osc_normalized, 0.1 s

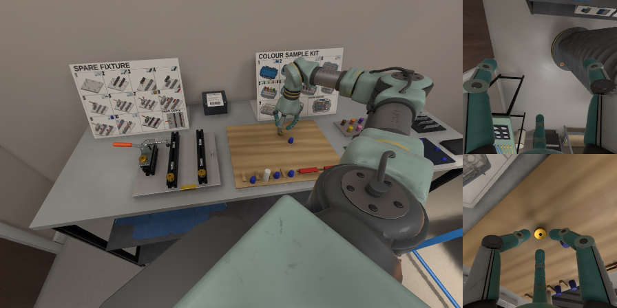R 365 -618 54, 0 0 -100, -98 20 0, 37, tips 0 -27 146, 23 13 147, -23 14 146. L 307 332 324, 0 0 -100, 0 -100 0, 142, tips 0 82 147, 71 -41 147, -71 -41 147. Base. Head -43 49. Camera 81 -54 552, 48 -45 -75, -68 -74 0

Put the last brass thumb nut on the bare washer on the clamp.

[0.005, 0.000, -0.048, 0.000, 0.000, 0.000, 0.47, 0.000, 0.000, 0.000, 0.000, 0.000, 0.000, 0.000, 0.000, 0.000, 0.000, 0.000, 0.000, 0.000, 0.000, 0.000, -1.00, 0.000, 0.000, 0.000, 0.000, 0.000, 0.000, 0.000, 0.000, 0.000, 0.000, 0.000, 0.000, 0.000, 0.000]
